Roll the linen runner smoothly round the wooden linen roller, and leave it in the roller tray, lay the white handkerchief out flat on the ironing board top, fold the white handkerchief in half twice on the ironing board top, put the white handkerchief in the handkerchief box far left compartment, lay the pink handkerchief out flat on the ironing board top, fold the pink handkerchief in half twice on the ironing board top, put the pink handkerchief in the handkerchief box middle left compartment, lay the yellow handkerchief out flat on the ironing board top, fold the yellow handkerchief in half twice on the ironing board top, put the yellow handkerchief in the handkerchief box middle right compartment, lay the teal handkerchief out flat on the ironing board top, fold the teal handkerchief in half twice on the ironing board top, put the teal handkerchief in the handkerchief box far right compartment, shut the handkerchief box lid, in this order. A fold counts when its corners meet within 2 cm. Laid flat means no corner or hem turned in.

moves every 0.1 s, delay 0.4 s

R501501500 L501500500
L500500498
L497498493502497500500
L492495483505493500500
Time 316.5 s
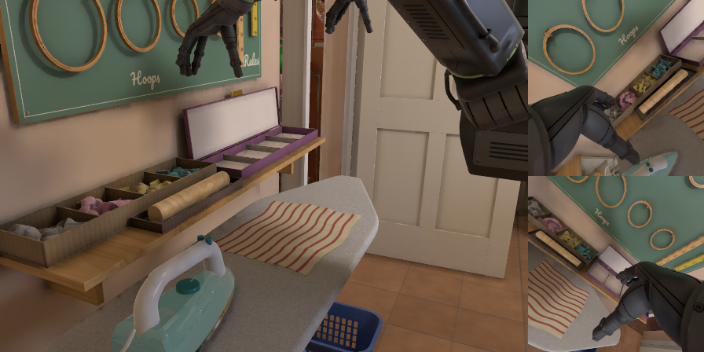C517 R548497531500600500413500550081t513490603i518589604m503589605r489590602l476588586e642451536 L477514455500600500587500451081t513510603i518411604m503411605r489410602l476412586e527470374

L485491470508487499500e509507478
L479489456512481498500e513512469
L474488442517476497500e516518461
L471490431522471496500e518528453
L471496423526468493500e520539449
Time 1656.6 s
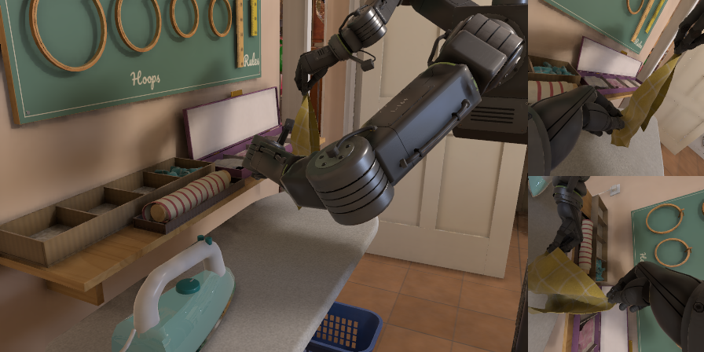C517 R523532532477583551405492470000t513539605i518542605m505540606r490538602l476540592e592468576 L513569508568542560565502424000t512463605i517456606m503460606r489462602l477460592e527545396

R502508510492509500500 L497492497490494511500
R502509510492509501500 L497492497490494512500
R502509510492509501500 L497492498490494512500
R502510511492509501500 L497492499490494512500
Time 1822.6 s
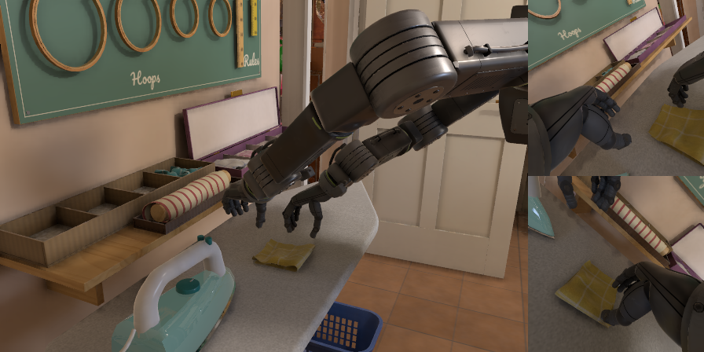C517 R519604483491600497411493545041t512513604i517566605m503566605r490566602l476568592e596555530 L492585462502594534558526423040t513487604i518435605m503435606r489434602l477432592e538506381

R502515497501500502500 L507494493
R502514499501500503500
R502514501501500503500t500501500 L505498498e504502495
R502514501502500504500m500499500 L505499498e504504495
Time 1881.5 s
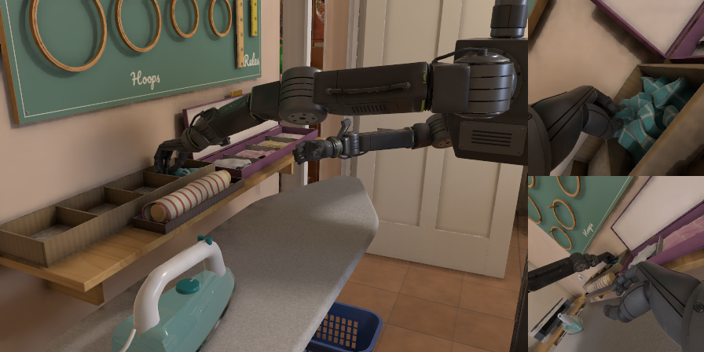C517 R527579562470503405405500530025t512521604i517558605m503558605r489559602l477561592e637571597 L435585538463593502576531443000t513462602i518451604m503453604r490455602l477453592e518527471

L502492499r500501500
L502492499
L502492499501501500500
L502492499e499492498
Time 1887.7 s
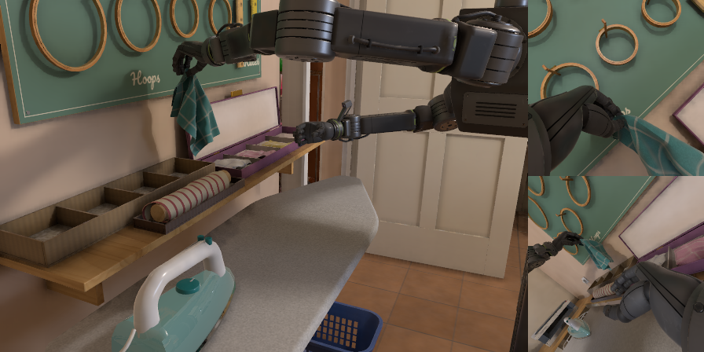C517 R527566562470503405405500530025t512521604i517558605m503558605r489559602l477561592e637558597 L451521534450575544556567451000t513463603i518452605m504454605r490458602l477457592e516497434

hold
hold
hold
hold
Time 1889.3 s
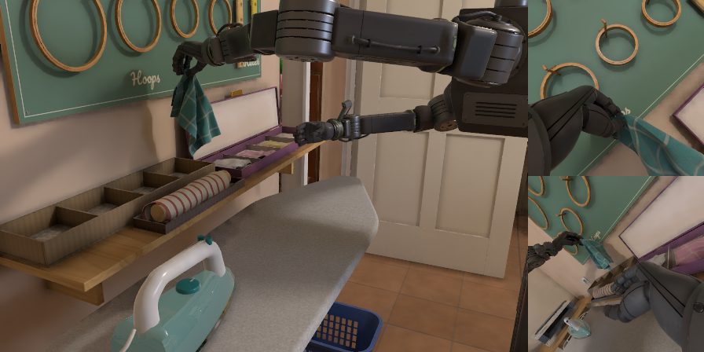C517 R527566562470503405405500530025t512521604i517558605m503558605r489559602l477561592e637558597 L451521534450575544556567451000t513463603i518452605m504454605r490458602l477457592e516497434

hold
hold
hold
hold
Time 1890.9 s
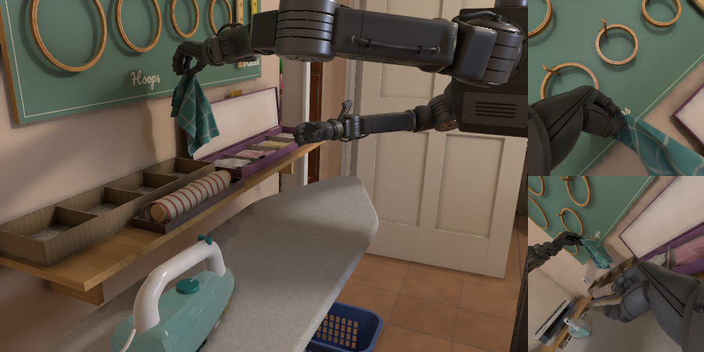C517 R527566562470503405405500530025t512521604i517558605m503558605r489559602l477561592e637558597 L451521534450575544556567451000t513463603i518452605m504454605r490458602l477457592e516497434

L537492490502509502500
R501500499 L542491489502510502500t501493498i499506498
L543492490502511502500t501491497i499507498m500503499
L541493492502511502500t501489496i499508497m500504499e508499475
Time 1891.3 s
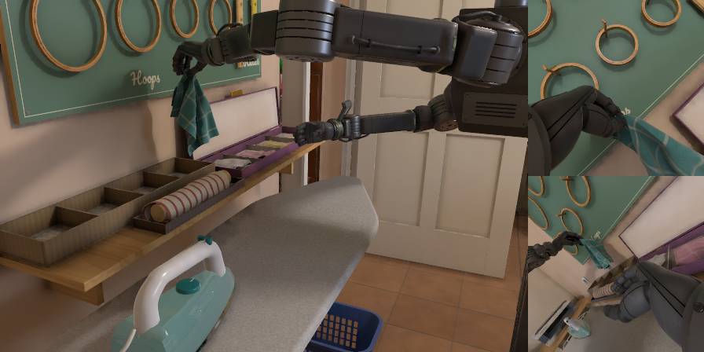C517 R527566562470503405405500530025t512521604i517558605m503558605r489559602l477561592e637558597 L453521534451574545555567450000t513463603i518452605m504454605r490458602l477457592e516498432

L539495493502511502500t502488494i499509496
L537495493502511501500t502485494i499511496m500505498r500501500
L536497492502511501500t502484492i500512495m500506497
L535499492502511501500
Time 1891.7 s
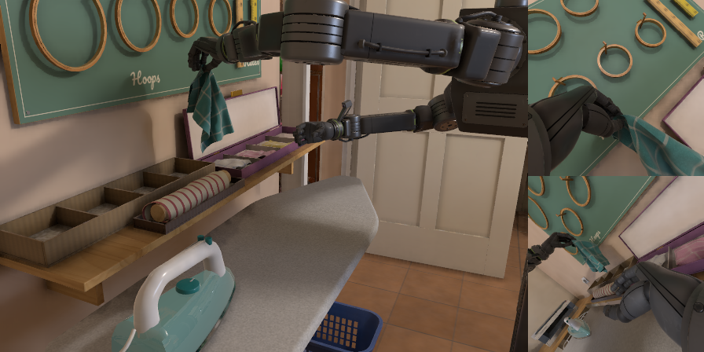C517 R527566562470503405405500530025t512521604i517558605m503558605r489559602l477561592e637558597 L463518531453572551549569447000t513463603i518452605m503454605r490458602l477457592e518498425

L533501493501511501500m501506497
L532502494500512500500
L531502495499512500500
L530501494498513499500
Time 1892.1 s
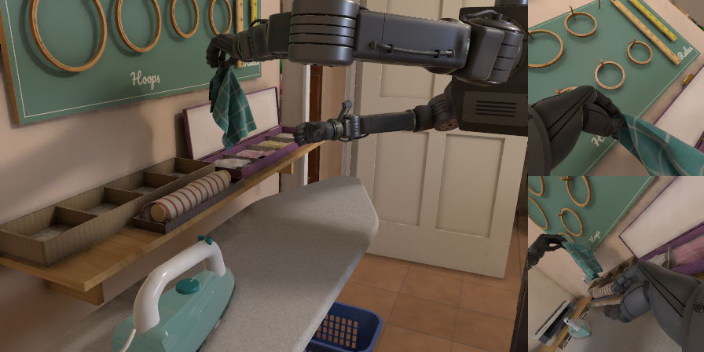C517 R527566562470503405405500530025t512521604i517558605m503558605r489559602l477561592e637557597 L475516529458570557542571443000t513462603i517452606m503454605r490459602l477457592e520498418

L528501495498512499500
L527502495498512499500t501486494i498511496m500504498
L527503496498512499500t501484493i498512496m500505498
L528504497498513499500t501490496i498509497m500503499
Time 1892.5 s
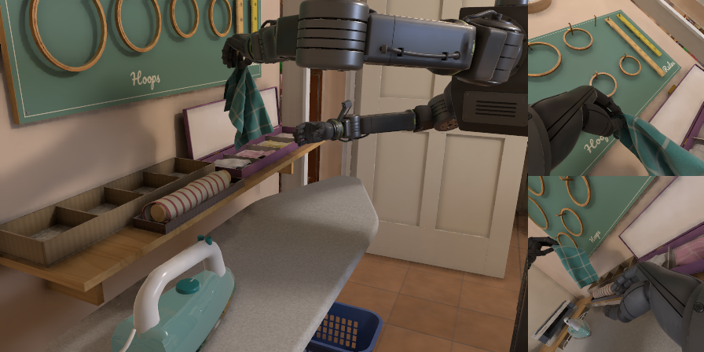C517 R527566562470503405405500530025t512521604i517558605m503558605r489559602l477561592e637557597 L484517528464570562534572439000t514462603i519452605m503455605r490459602l477457592e523499413

L526504498498513499500t500492497i498508497l500501500
L525504498498513499500t500494498i499507498m501502499r500501500
L523505498498512499500
L521505499498511499500
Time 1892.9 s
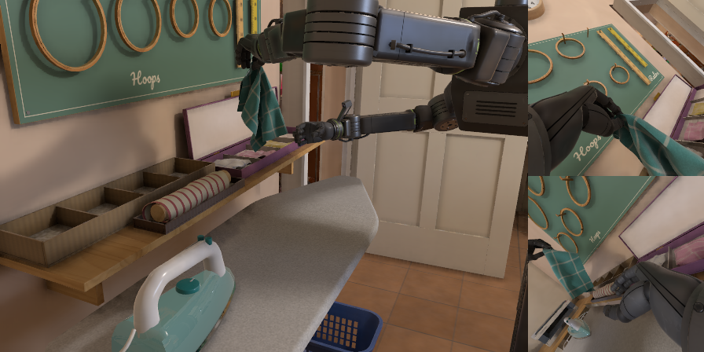C517 R527566562470503405405500530025t512521604i517558605m503558605r489559602l477561592e637557597 L493517526473571564527570434000t513462603i519452606m503455605r490459602l477457592e525498410

L516505500498509499500l500501500
L510503500m500503499
hold
L502501499500501500500
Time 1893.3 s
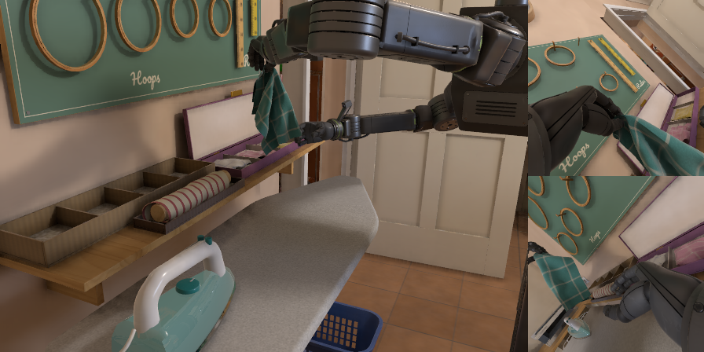C517 R527566562470503405405500530025t512521604i517558605m503558605r489559602l477561592e637557597 L501518526482573566518568429000t513462603i519452606m503456605r490460602l477458592e526495408

hold
hold
hold
hold
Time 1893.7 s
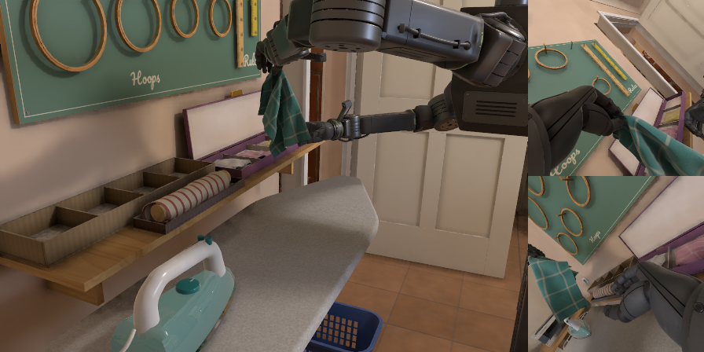C517 R527566562470503405405500530025t512521604i517558605m503558605r489559602l477561592e637557597 L504519526488574566514567427000t513463604i519453606m503456605r490460602l477459592e526492408

hold
hold
hold
hold
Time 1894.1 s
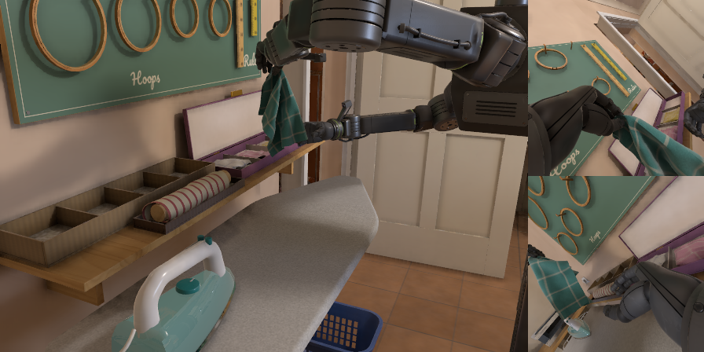C517 R527566562470503405405500530025t512521604i517558605m503558605r489559602l477561592e637557597 L504519526488574566513567427000t513463604i519453606m503456605r490460602l477459592e526492408

hold
hold
hold
hold
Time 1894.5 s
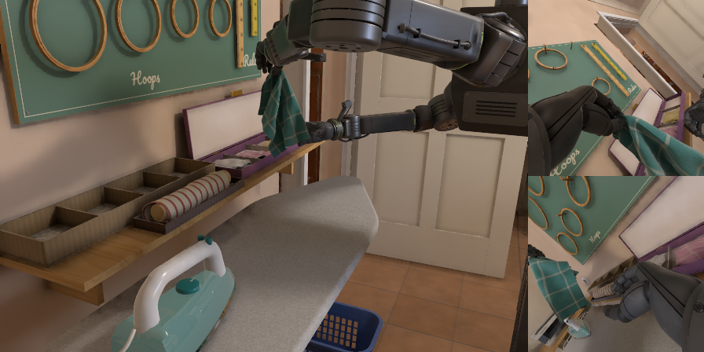C517 R527566562470503405405500530025t512521604i517558605m503558605r489559602l477561592e637557597 L504519526488574566513567427000t513463604i519453606m503456605r490460602l477459592e526492408

hold
hold
hold
hold
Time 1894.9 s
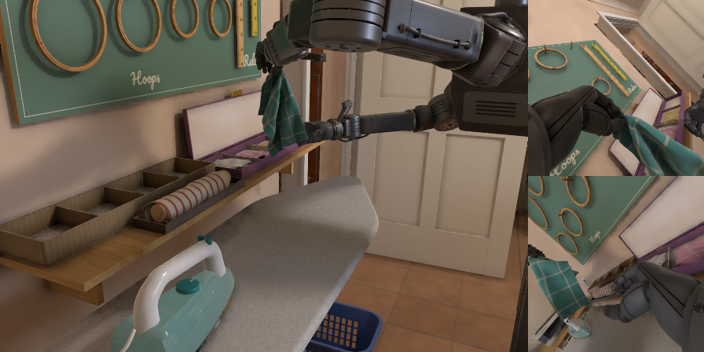C517 R527566562470503405405500530025t512521604i517558605m503558605r489559602l477561592e637557597 L504519526488574566513567427000t513463604i519453606m503456605r490460602l477459592e526492408

hold
hold
hold
hold
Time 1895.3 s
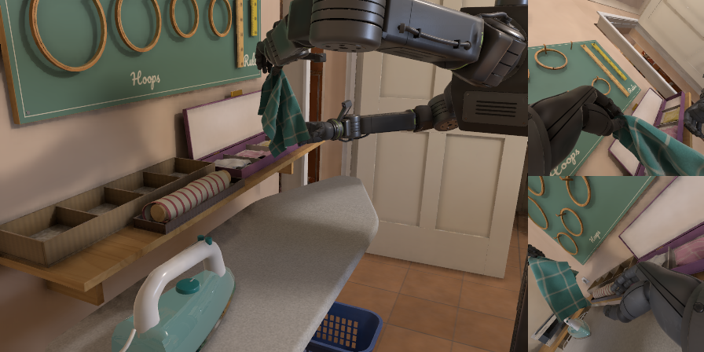C517 R527566562470503405405500530025t512521604i517558605m503558605r489559602l477561592e637557597 L504519526488574566513567427000t513463604i519453606m503456605r490460602l477459592e526492408

hold
hold
hold
hold
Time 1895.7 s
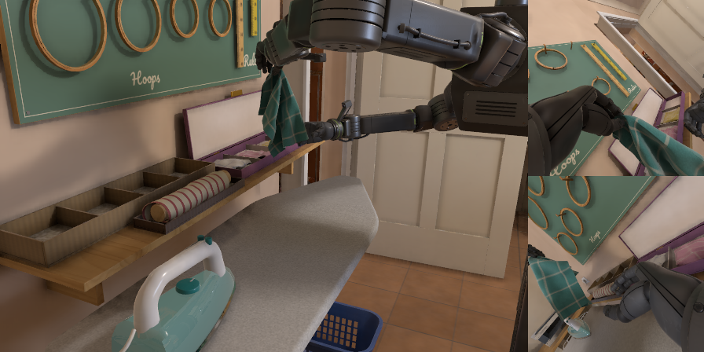C517 R527566562470503405405500530025t512521604i517558605m503558605r489559602l477561592e637557597 L504519526488574566513567427000t513463604i519453606m503456605r490460602l477459592e526492408

hold
hold
hold
hold
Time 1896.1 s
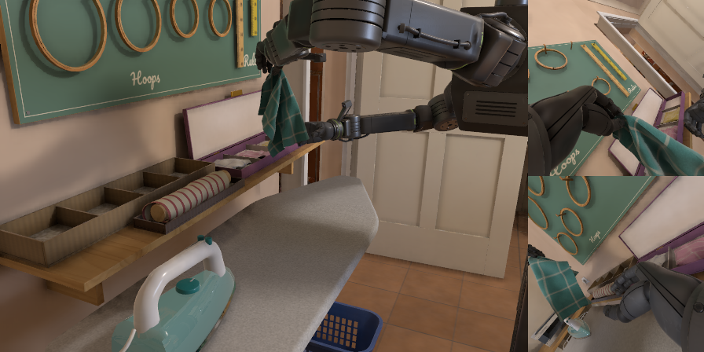C517 R527566562470503405405500530025t512521604i517558605m503558605r489559602l477561592e637557597 L504519526488574566513567427000t513463604i519453606m503456605r490460602l477459592e526492408

hold
hold
hold
hold
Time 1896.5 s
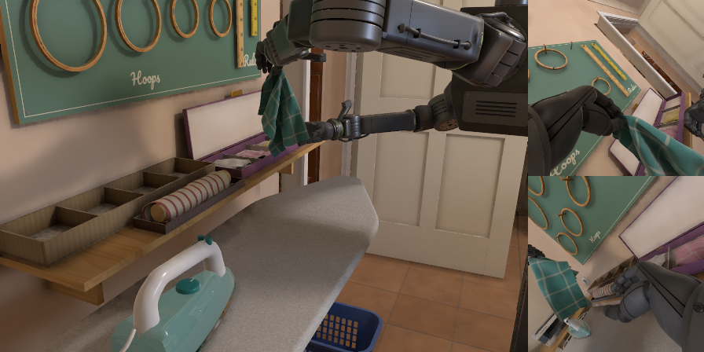C517 R527566562470503405405500530025t512521604i517558605m503558605r489559602l477561592e637557597 L504519526488574566513567427000t513463604i519453606m503456605r490460602l477459592e526492408

hold
hold
hold
hold
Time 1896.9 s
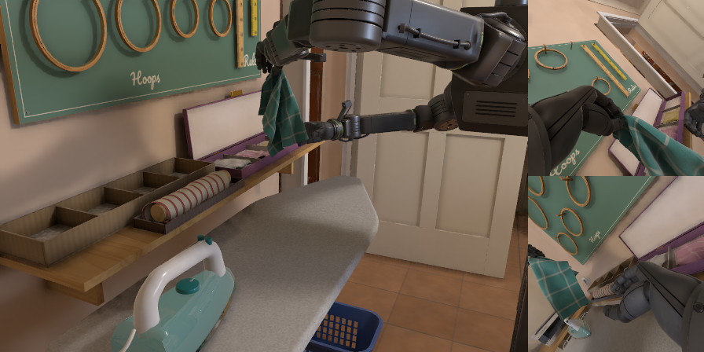C517 R527566562470503405405500530025t512521604i517558605m503558605r489559602l477561592e637557597 L504519526488574566513567427000t513463604i519453606m503456605r490460602l477459592e526492408

R500501496496499501500 L503499502500504500500
R499502493493497501500 L504498503500509500500
R498503491490496502500e493518484 L505498505500512500500
R497502490489496502500e492520481 L505498505500514500500
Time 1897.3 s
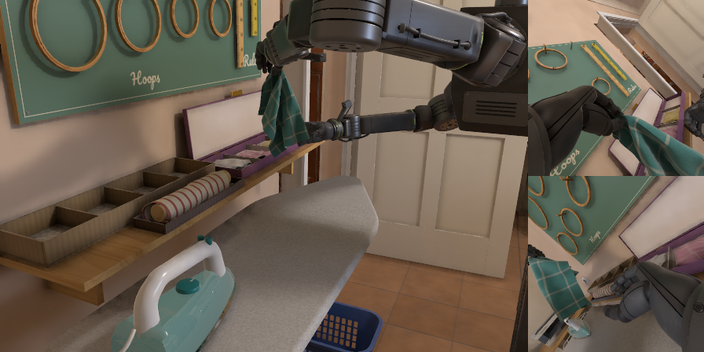C517 R527566562470503405405500530025t512521604i517558605m503558605r489559602l477561592e637557597 L504519526488574566513567427000t513463604i519453606m503456605r490460602l477459592e526492408

R497503489488496502500e491521478 L505498505500514500500
R498503488488496502500e491519478 L505497505500515500500e496489514
R498504488488496502500e491517478 L505497505500515500500
R498504488488496502500e491516478 L505497505500515500500
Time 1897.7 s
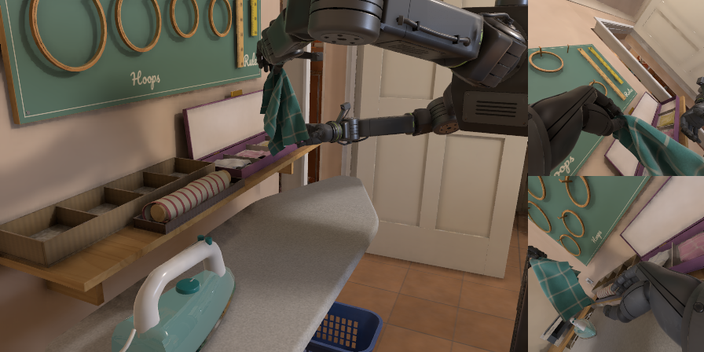C517 R527566560472496404404500528025t512521604i517558605m503558605r489559602l477561592e635560595 L505519527494574567507567426000t513463604i519453606m503456605r490460602l477459592e526490410

R498503489488496502500e490515478 L505498505500515500500
R498503489488496502500e490514477 L505497505500515500500
R498502488488497503500e490513477 L505498505500515501500
R498503488488497503500e490512477 L505498505500515500500
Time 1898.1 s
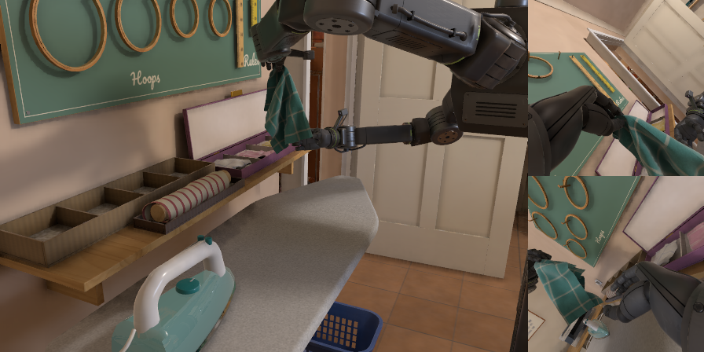C517 R526566557477484404403502523025t512521604i517558605m503558605r489559602l477561592e633566588 L507518529504574567496567426000t513463604i519453606m503456605r490460602l477459592e525486414

R498503488488496502500e490512477 L505498505500515500500
R499503487488496502500e489511477 L505498506500515500500e492503518
R499502488489496502500e489510477 L505497506500515500500e492504518
R499502487488496502500e489509477 L505497506500515500500
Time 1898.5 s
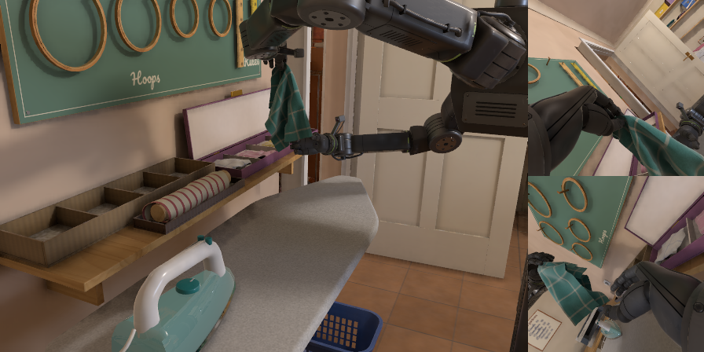C517 R525566554481471406402502519025t512521604i517558605m503558605r489559602l477561592e630570581 L508517530514574566484567428000t513463604i519453606m503456605r490460602l477459592e523484419

R498502488488496502500e488508477 L505497505500515500500
R498503488488496502500e487507477 L505498505500514500500
R498502488488496502500e487506477 L505497506500514500500
R498503488489496502500e487505477 L505497506500514500500
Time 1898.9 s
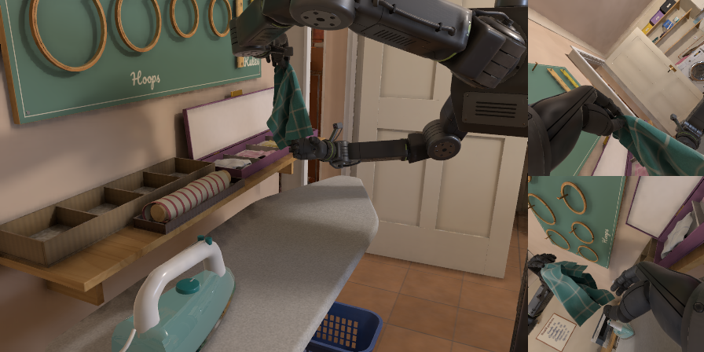C517 R524567550485459410401502515025t512521604i517558605m503558605r489559602l477561592e626573575 L510516532525574562472567431000t513463604i519453606m503456605r490460602l477459592e521484424

R498503488489496502500 L505498506500515500500
R498503489489496502500 L505498506500514500500
R499501491 L504499505500511500500
R500501495495499501500
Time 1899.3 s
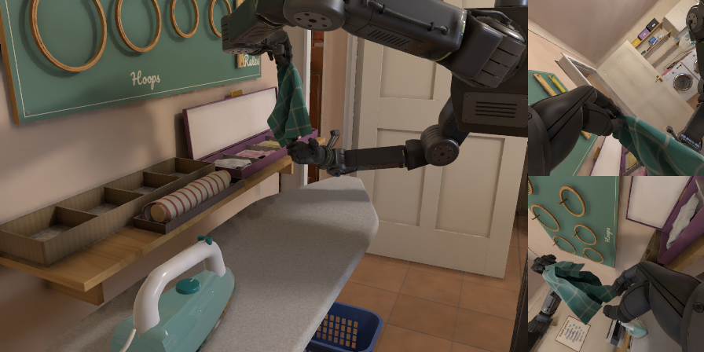C517 R524567547490448415401502510025t512521604i517558605m503558605r489559602l477561592e623576567 L511515533534574558462567436000t513463604i519453606m503456605r490460602l477459592e519484431

hold
hold
R501500499
hold
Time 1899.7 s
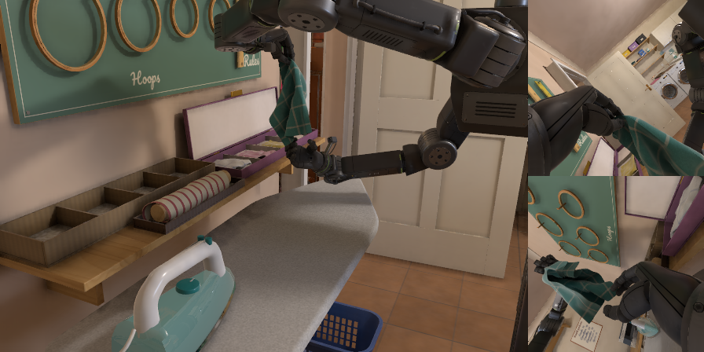C517 R523567544494439421400501507025t512521604i517558605m503558605r489559602l477561592e619577562 L512514535542574553454567442000t513463604i519453606m503456605r490460602l477459592e518484438

hold
hold
hold
hold
hold
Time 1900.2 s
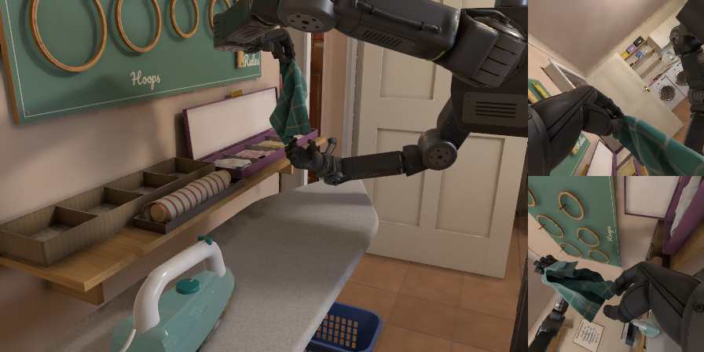C517 R523567544494438422400501507025t512521604i517558605m503558605r489559602l477561592e619577561 L513514535543574552453567443000t513463604i519453606m503456605r490460602l477459592e518484439

hold
hold
R502497496
R503493491
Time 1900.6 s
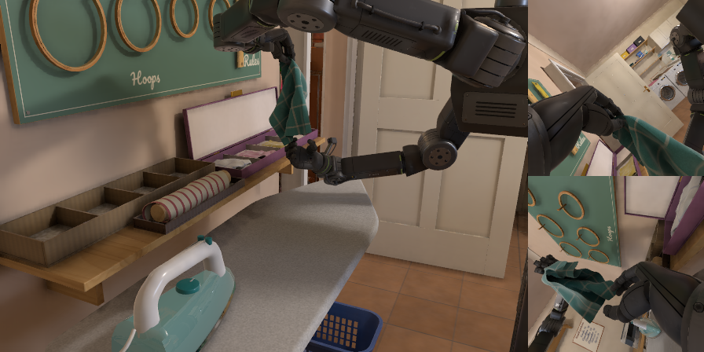C517 R523567544494438422400501507025t512521604i517558605m503558605r489559602l477561592e619577561 L513514535543574552453567443000t513463604i519453606m503456605r490460602l477459592e518484439

R504490488500499501500
R504489486
R504490487
R504490487
R503491488
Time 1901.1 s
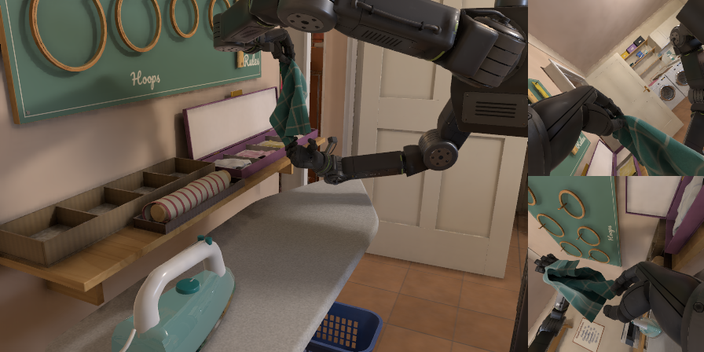C517 R523566542494438422400501507025t512521604i517558605m503558605r489559602l477561592e619577560 L513514535543574552453567443000t513463604i519453606m503456605r490460602l477459592e518484439

R502492488
R501492488
R500492487
R500492487
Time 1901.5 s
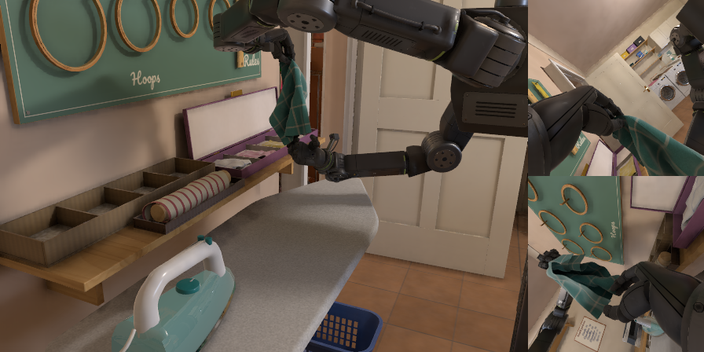C517 R524563538495438422400500506025t512521604i517558605m503558605r489559602l477561592e621578559 L513514535543574552453567443000t513463604i519453606m503456605r490460602l477459592e518484439

R501493488
R501495492
hold
hold
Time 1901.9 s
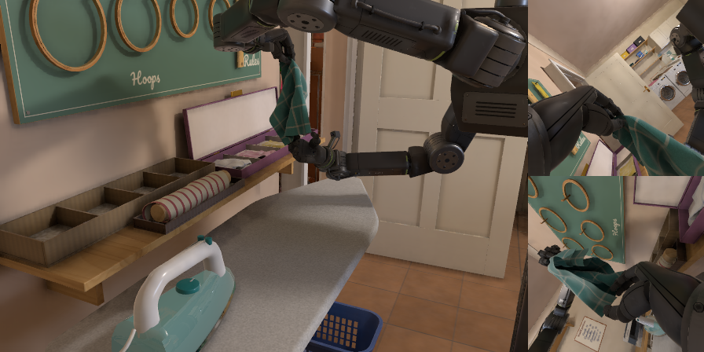C517 R524560535495438422400500506025t512521604i517558605m503558605r489559602l477561592e622579558 L513514535543574552453567443000t513463604i519453606m503456605r490460602l477459592e518484439

hold
hold
hold
hold
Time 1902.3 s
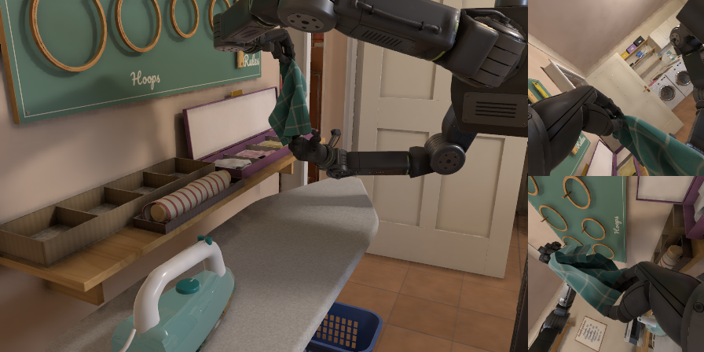C517 R524558532496438422400500506025t512521604i517558605m503558605r489559602l477561592e623579557 L513514535543574552453567443000t513463604i519453606m503456605r490460602l477459592e518484439

R501501500
hold
hold
R501501500
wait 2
Rt500504500i500496500m500496500r500496500l500496500
R500500500i500498500m500498500r500494500l500494500
R499500501t500501500m500498500r500499500l500499500
R499499501t500504500i500496500m500495500r500496500l500496500
R499499502r500495500l500494500
Ri500496500m500495500r500495500l500494500
Rt500504500i500495500m500494500r500495500l500494499
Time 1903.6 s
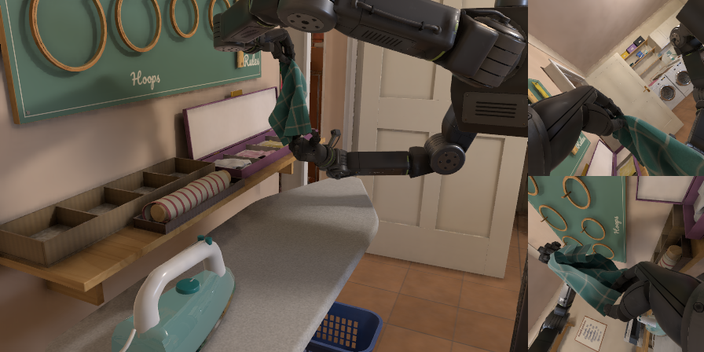C517 R524558532495438422400500506020t512523604i517556605m503556605r489556602l477558592e623579557 L513514535543574552453567443000t513463604i519453606m503456605r490460602l477459592e518484439

Rt500504500m500495500r500495500l500494500
Rt500504500i500495500m500494500r500495500l500494500
Rt500504500i500495500m500494500r500495500l500495500
Rt500504500i500495500r500496500
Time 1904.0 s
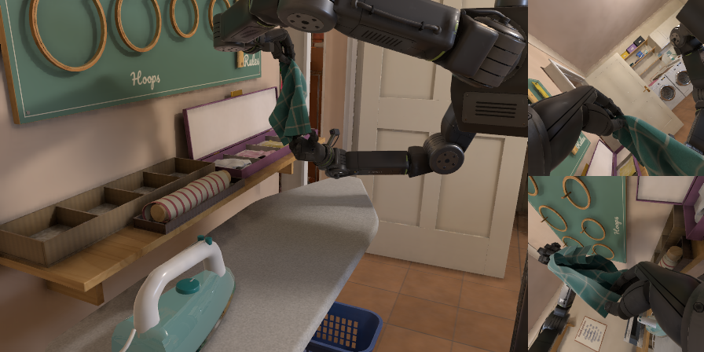C517 R523558533495438422400500506013t512526604i517552605m503551605r489551602l477552592e622579557 L513514535543574552453567443000t513463604i519453606m503456605r490460602l477459592e518484439

Rt500504500i500495500m500496500r500496500l500497500
Rt500505500i500494499m500495499r500495500l500496500
Rt500506500i500494498
Rt500508499i500494498m500496499r500497500
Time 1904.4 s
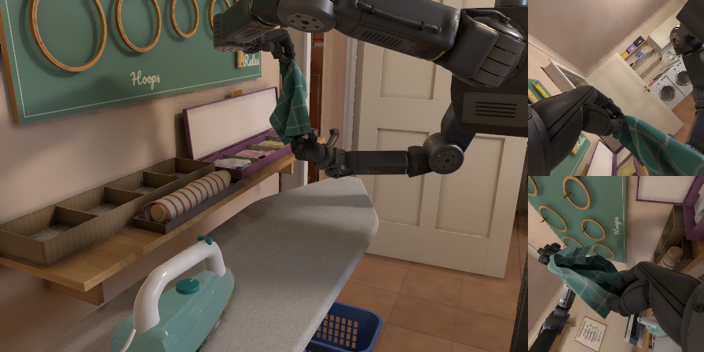C517 R523558533495438422400500506002t513531604i517547605m503544606r489545602l477545592e622579557 L513514535543574552453567443000t513463604i519453606m503456605r490460602l477459592e518484439

Rt501511496i500493498m500496498
Rt503519493i499490496m501493497
Rt504526489i498486494m501491496
Rt504526489m501492496
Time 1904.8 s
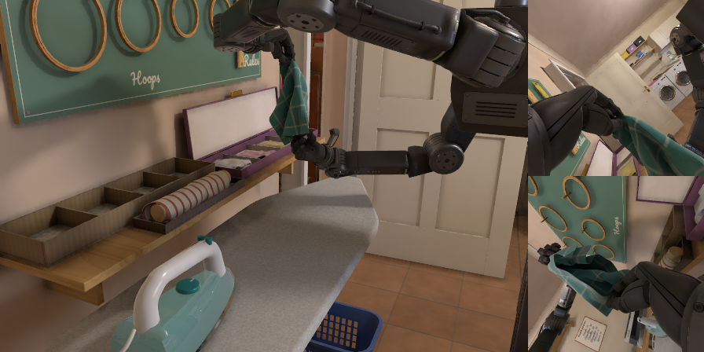C517 R523558533495438422400500506000t512532606i518543606m503541606r489540602l476541592e622579557 L513514535543574552453567443000t513463604i519453606m503456605r490460602l477459592e518484439

hold
Ri499488495
hold
hold
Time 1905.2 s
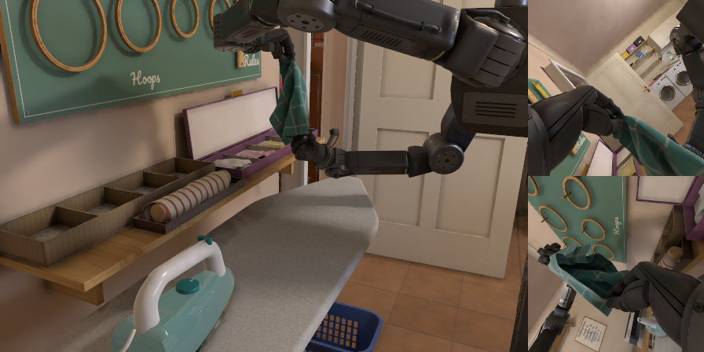C517 R523558533495438422400500506000t511533605i518541605m503540606r489538602l477540592e622579557 L513514535543574552453567443000t513463604i519453606m503456605r490460602l477459592e518484439

hold
Ri501487494
hold
hold
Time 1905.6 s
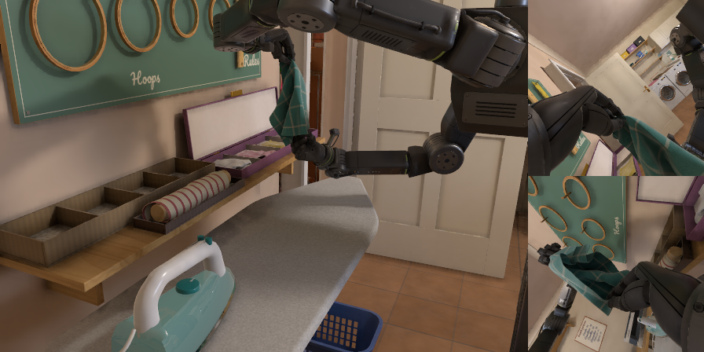C517 R523558533495438422400500506000t509533605i516541605m502539606r489538602l477540592e622579557 L513514535543574552453567443000t513463604i519453606m503456605r490460602l477459592e518484439

R502495504507502499500 L500501494499496500500
R503490508513503499500 L499502489498493501500
R505486511518504498500e512492535 L497502485497490501500
R507485512520504498500 L497502484497489501500t501492497i498507497
R507485512521504498500 L497504485497489500500t501490496i498509497m501504498
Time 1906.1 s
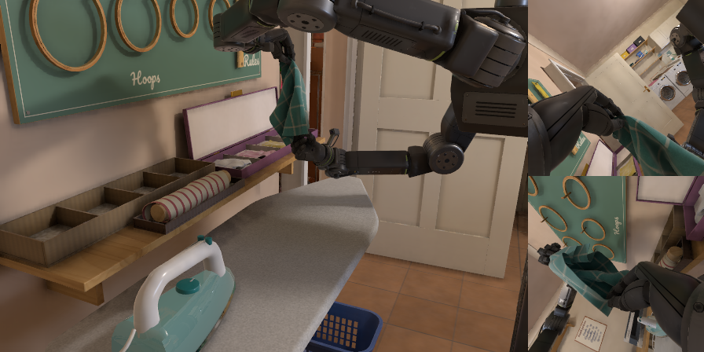C517 R523558533495438422400500506000t510534605i517540605m502540606r489538602l477540592e622579557 L513514535543574552453567443000t513463604i519453606m503456605r490460602l477459592e518484439

R507485512521504498500 L497505485497489500500t501488495i499510496
R507484510522504498500 L497506485497489500500t502486494i499511496m501505498e506504474
R506484509521504497500 L497506485497488500500t501488495i499510496m500504498e506505474
R505483507522504498500 L498507485497488500500t501486494i498511496e507507474
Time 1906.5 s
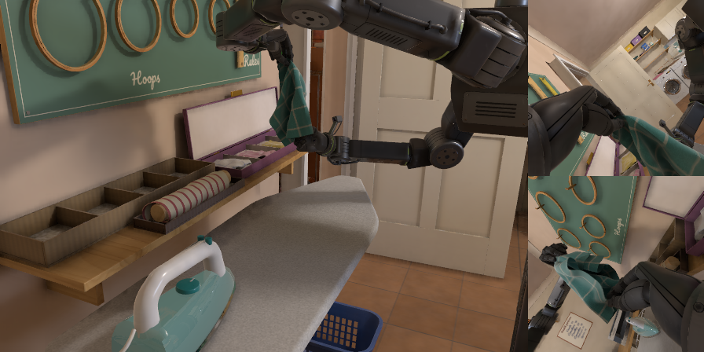C517 R524555535491453412400501510000t510534605i517541605m502539606r489538602l477540592e625577565 L511515531537576554459565436000t513463604i518453606m503456605r490460602l477459592e519483433

R504484505522504498500 L498507485497488500500t501488495i499510496e507506475
R504484504522505497500 L498507485496489500500t502486494i499511496r500501500e508506477
R504483503522505497500 L497507485496489499500t502484492i499512495m501505497e508505478
R504482502521506496500 L497508484495489498500t501486494i498511496m501505498e508506479
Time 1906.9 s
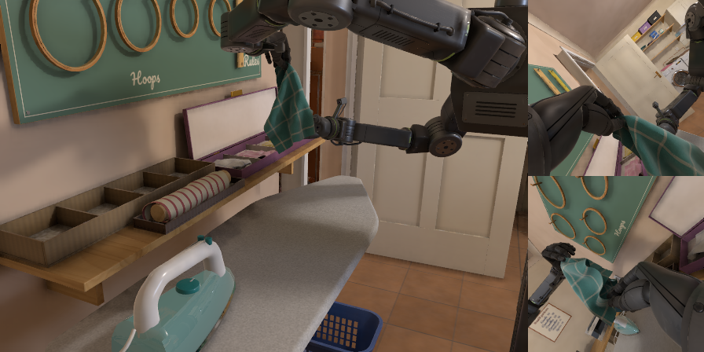C517 R525550538486475404401501514000t510534605i517541605m502539606r489538602l477540592e628572578 L510517527530577556467563430000t513462604i518453606m503456605r490460602l477459592e521484425

R504481501521506496500 L497509484495488497500t501492497i498508497m501503499e508507479
R504481501521506496500 L498511483495488496500t500493498i499507498
R504481501521506497500 L498512483495488496500t501491496i499508497m500503498
R504482501522506497500 L498513483495489497500t501488495i499510496m500504498e509506481
